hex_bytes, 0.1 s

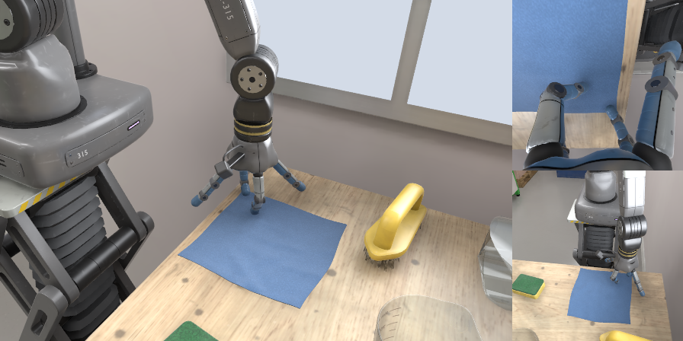R 4 442 600, -1 100 0, -29 0 96, 40, tips 0 -27 123, 94 0 110, 0 27 123, -94 0 111. Camera 455, 2 54 84, 100 -3 0

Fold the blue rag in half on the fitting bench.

7FC7EE806800800800BF2800800800800800800800800800800800800
